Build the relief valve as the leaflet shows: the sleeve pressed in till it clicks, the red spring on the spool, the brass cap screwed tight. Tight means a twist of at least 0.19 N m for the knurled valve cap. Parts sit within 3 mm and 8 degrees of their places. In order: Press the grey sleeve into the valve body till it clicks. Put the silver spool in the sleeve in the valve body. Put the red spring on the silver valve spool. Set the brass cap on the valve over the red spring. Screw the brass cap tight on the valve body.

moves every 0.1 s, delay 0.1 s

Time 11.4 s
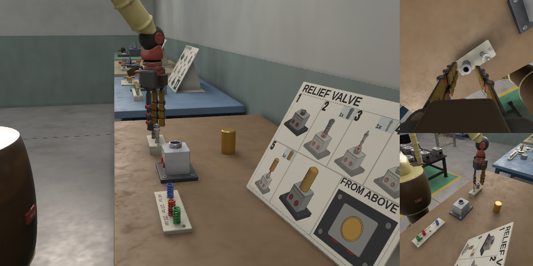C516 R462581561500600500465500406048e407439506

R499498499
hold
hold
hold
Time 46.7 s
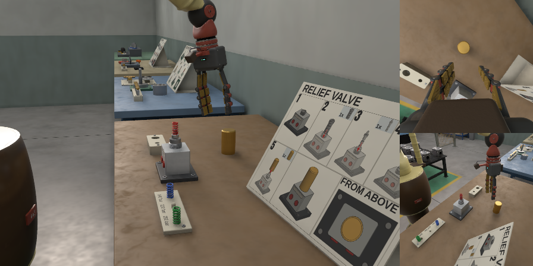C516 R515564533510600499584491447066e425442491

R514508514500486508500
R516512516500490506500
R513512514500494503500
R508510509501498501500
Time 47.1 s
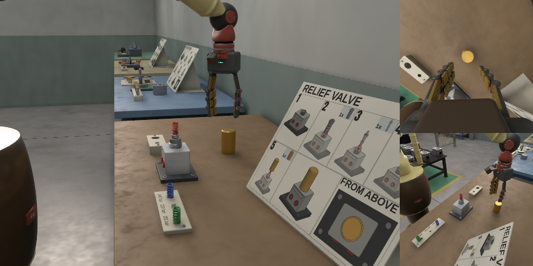C516 R521569539500600499592500461066e435454496

R503506504
R501502500
R500500499
R500500499
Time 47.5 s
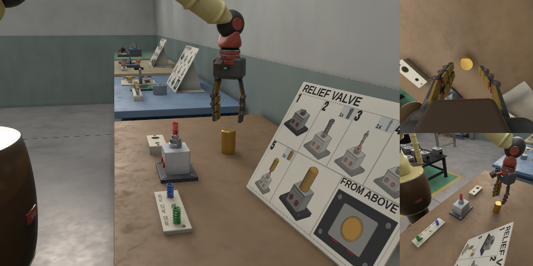C516 R523571541500600500592500461066e436456497

hold
R499499499
hold
hold
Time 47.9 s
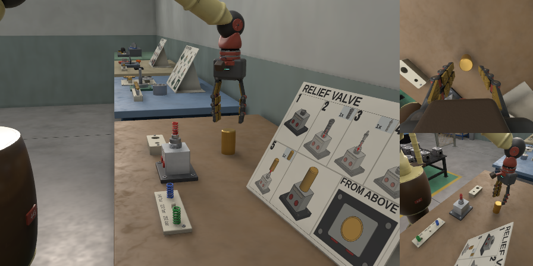C516 R523572541500600500592500461066e437457497

hold
R499502500
R499506501
R499513501
R499518500
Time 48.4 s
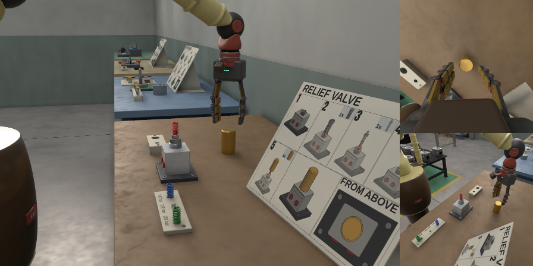C516 R523574541500600500592500461066e437459497

R499522499
R499521499
R499516499
R499510499
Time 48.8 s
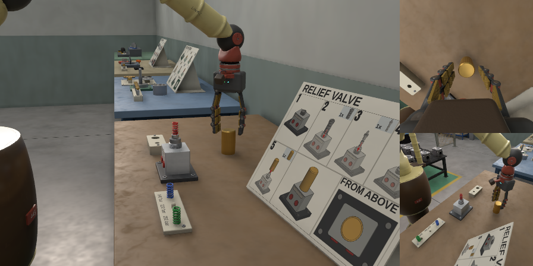C516 R523584542500600500592500461066e440463499

hold
R498500498
hold
R499498499500500500468
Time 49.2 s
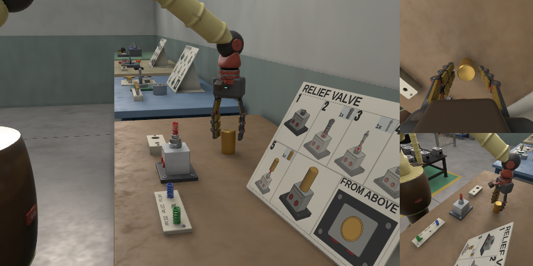C516 R523586541500600500592500461066e440464499

hold
hold
hold
hold
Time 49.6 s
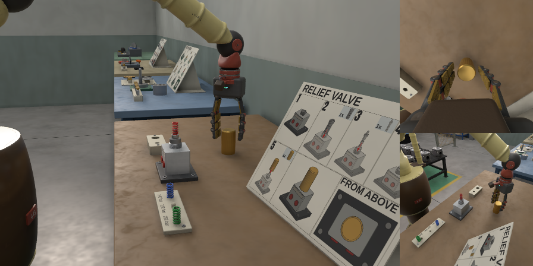C516 R523586542500600500592500461062e440464499

hold
hold
hold
hold
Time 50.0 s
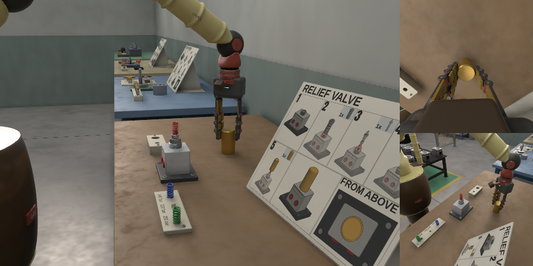C516 R523586542500600500592500461044e440464499

hold
hold
hold
R498494499
R498488498
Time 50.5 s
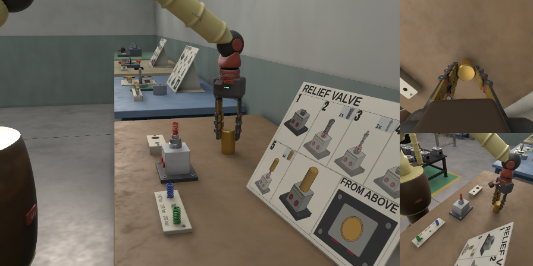C516 R523586541500600500592500461043e440464499

R495477494500498499500
R489469487500496499500
R481463479500492500500
R475461473500486500500
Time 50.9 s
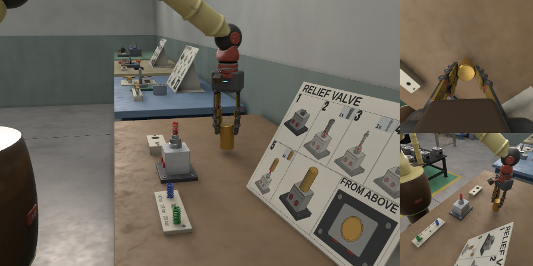C516 R520577538501600500594499465043e434454495

R474461470500483500500
R473463469499482501500
R473464469499482501500
R472464469499482501500
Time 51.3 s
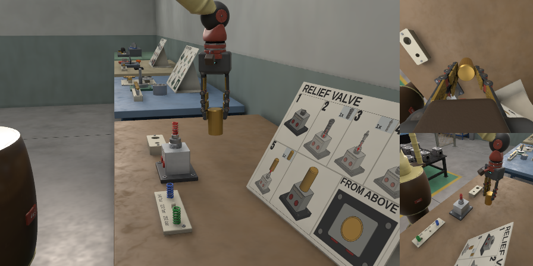C516 R509562526501600500599499488043e423438486

R471464469499482501500
R469467467499481501500
R468471466500481500500
R467476465500483500500
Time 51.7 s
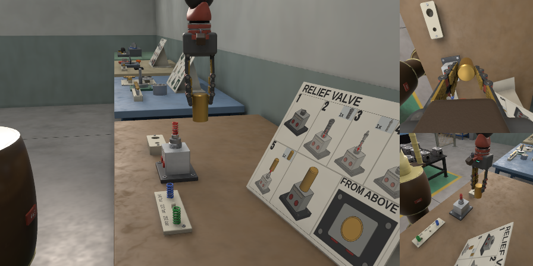C516 R497549513501600500599499515043e408425476

R469484468499488501500
R473493473499493501500
R481500481
R488503488
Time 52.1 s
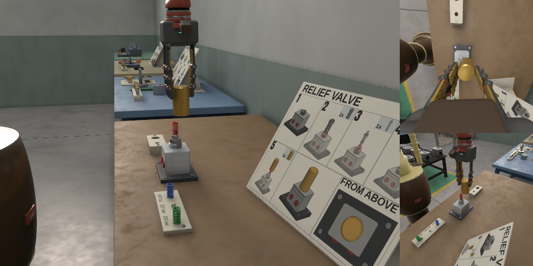C516 R485544501501600500595499530043e398419470

R493503493
R496502497
R498499498500499500500
hold
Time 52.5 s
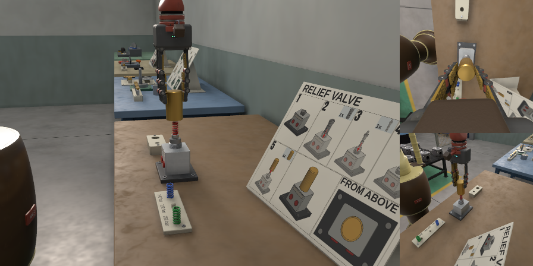C516 R482547499500600500595500531043e398419470

R499497499
hold
hold
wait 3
R499502498
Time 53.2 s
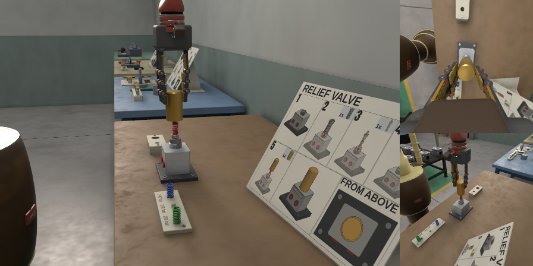C516 R482547499500600500595500531043e398419470

R500507498
R500515498501500501500
R500520499
R499522499
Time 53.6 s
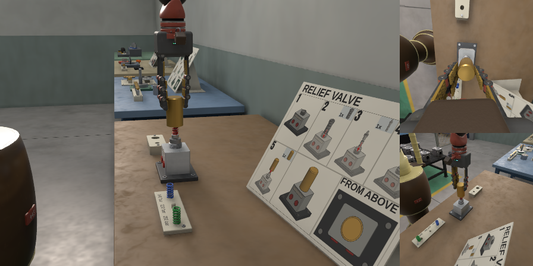C516 R483553498499600501595501531043e402422470

R499519499
R499513499
R498509498
R498505498
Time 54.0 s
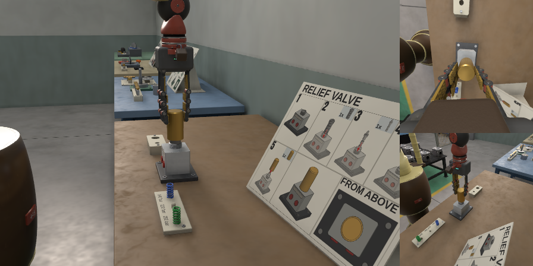C516 R483562498499600501595501531043e405424472

R499504499
R500502499
R499502499
R499502499
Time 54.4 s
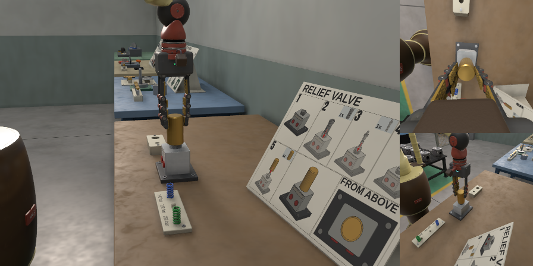C516 R483564498499600501595501531043e406425472

R499501499
R499500499
hold
hold
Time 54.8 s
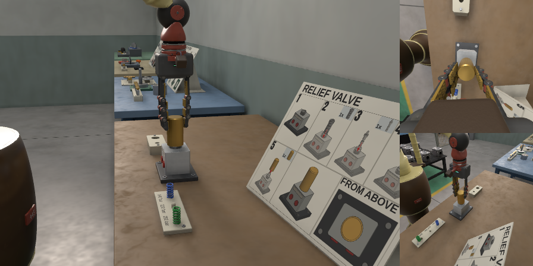C516 R483564498499600501595501531043e407426472

R499500499500513500500
R499500499500527500500
R499500499500540500500
R499500499500550501500
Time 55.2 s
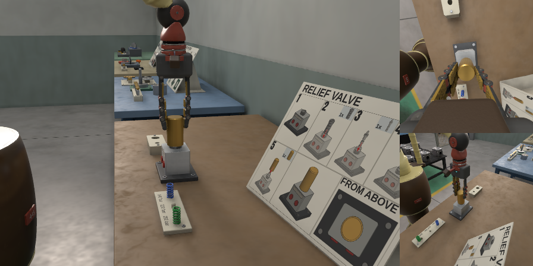C516 R483564498499600501600501498043e407426472

R499500499500555501500
R499500499500556501500
R499500499500556501500
R499500499501556501500
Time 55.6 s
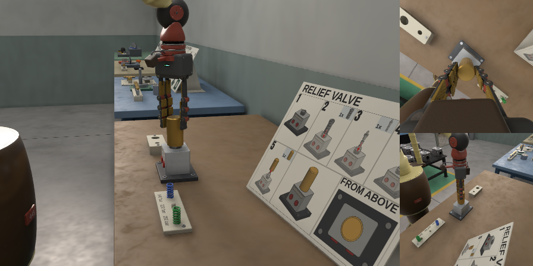C516 R483564498500600500567500426043e407426472

R499500499501556501500
R499500499501556501500
R499500499501556501500
R499500499501556501500
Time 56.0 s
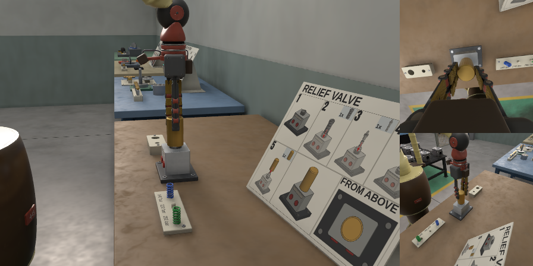C516 R483564498499600500483500402043e407426472

R500500499501556500500
R500500499500556500500
R500500499500556500500
R500500499500556501500
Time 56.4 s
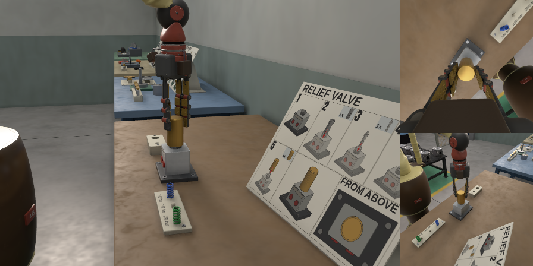C516 R483564498499600501417500445043e407426472

R500500499500556501500
R500500499500556501500
R500499499500556501500
R500499499500556501500
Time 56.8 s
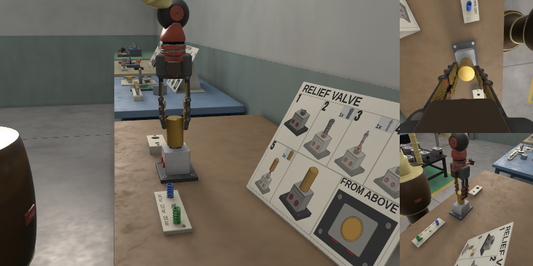C516 R483564498499600501401499513043e407426472

R500499499500556501500
R500499499500554501500
R499499499500545501500
R499499499501534501500
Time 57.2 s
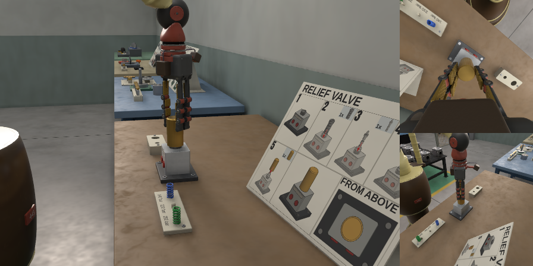C516 R483565499499600500441499581043e407426472

R499499499501520500500
Re509498502
hold
hold
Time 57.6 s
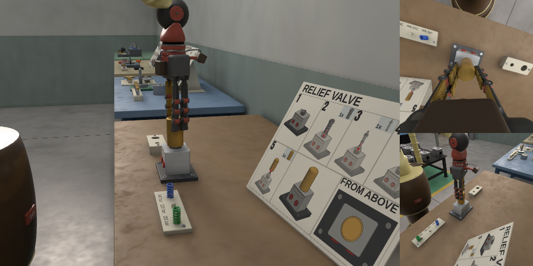C516 R483565499500600500450499587043e407425473

R499499499500500500515
R499498499500498500510
R499498499501488500500
R499498499501475500500
R499499498500462500500
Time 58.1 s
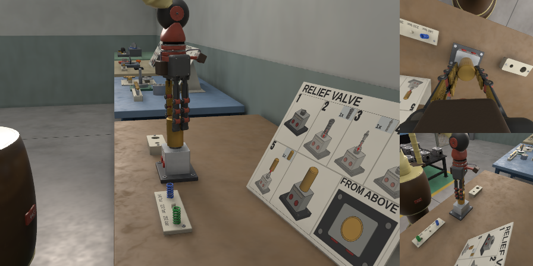C516 R483564499499600501440499580050e407425472

R499499498500453499500
R499498499500448499500
R499498499500447499500
R499498499500447499500
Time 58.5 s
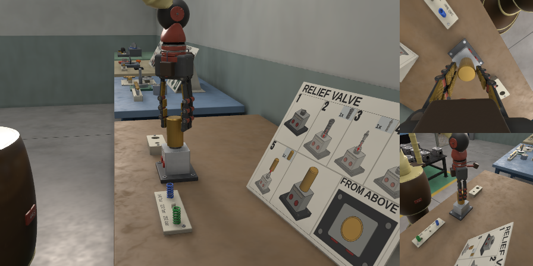C516 R483565498499600501403499524054e407425472

R499498499500447499500
R499498499500447499500
R499498499500448500500
R499498499500448500500
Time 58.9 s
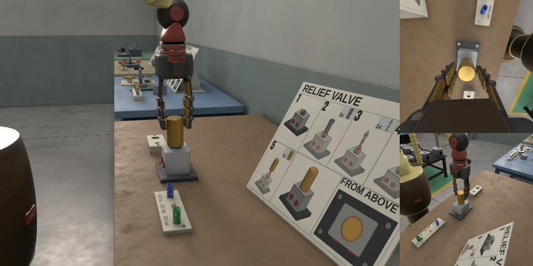C516 R483564498499600500419500441054e407425472

R499499499500447499500
R499499498501447499500
R498498498500447500500
R499498499500447499500
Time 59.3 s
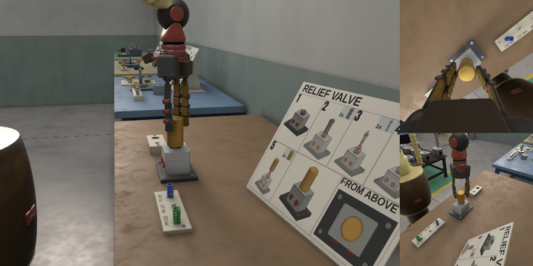C516 R483564498499600501484501401054e407425472

R499499499500447499500
R499499499500448499500
R499498499500448499500
R499498499500447499500
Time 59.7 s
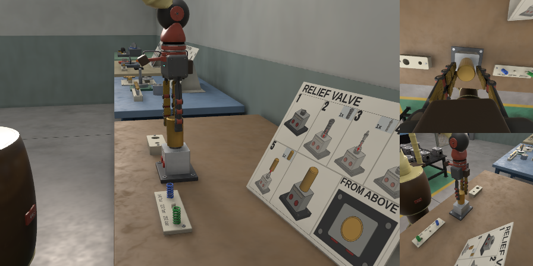C516 R483565498499600501549501413054e407426472

R499498499500447499500
R499498499500447500500
R499498499500448500500
R499499499500448499500
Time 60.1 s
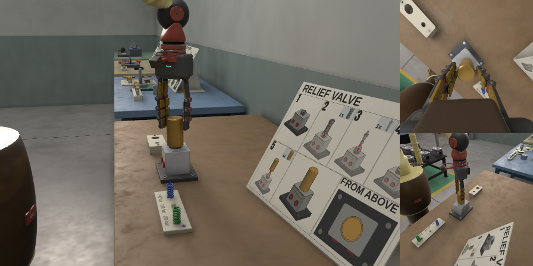C516 R483564498499600500598501482054e407426472

R499499499501447499500
R499498499501447499500
R499498499500447499500
R499498499500448499500
